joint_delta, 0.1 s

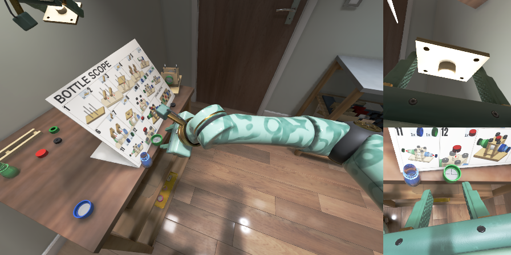R joints 88 19 -84 116 65 -73 33, 492 96 859, 39 60 -70, 92 -17 36, 47. L joints 146 54 -115 82 96 -63 51, 720 400 1140, 83 9 -55, -5 100 8, 85. Torso joints 190. Base. Head 3 48. Camera 215 4 1220, 67 3 -74, 5 -100 0

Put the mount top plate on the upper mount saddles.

R576442501424753448493500 L500500500500501500499490 B500500500
